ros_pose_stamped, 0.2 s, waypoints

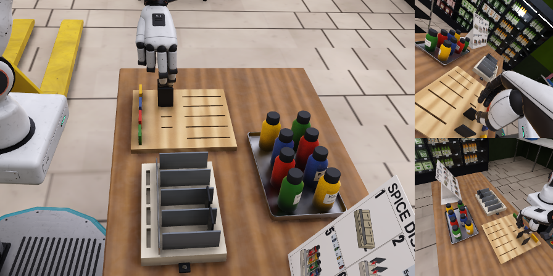R 465 218 963, 0 -6 -100, 13 -99 6, 20, tips 21 45 177, 33 87 178, 9 87 178, -14 57 94, -30 55 85. Base. Camera 535 -839 1644, 5 76 -65, 100 -1 6
pose: {position: {x: 0.4648, y: 0.2185, z: 0.9633}, orientation: {x: 0.997, y: 0.068, z: -0.001, w: 0.032}}
gripper: {position: 0.0204}
thumb: {thumb_x: 0.0209, thumb_y: 0.0452, thumb_z: 0.1768}
index: {index_x: 0.0333, index_y: 0.0868, index_z: 0.1779}
middle: {middle_x: 0.0092, middle_y: 0.0871, middle_z: 0.1778}
ring: {ring_x: -0.0140, ring_y: 0.0568, ring_z: 0.0936}
little: {little_x: -0.0298, little_y: 0.0552, little_z: 0.0846}
base: {forward: 0.0000, left: 0.0000, turn_left: 0.000}

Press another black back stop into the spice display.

pose: {position: {x: 0.4643, y: 0.2201, z: 0.9276}, orientation: {x: 0.997, y: 0.072, z: -0.001, w: 0.027}}
gripper: {position: 0.0197}
thumb: {thumb_x: 0.0210, thumb_y: 0.0452, thumb_z: 0.1768}
middle: {middle_x: 0.0091, middle_y: 0.0868, middle_z: 0.1779}
ring: {ring_x: -0.0140, ring_y: 0.0569, ring_z: 0.0936}
little: {little_x: -0.0295, little_y: 0.0552, little_z: 0.0846}
base: {forward: -0.0003, left: -0.0001, turn_left: 0.000}
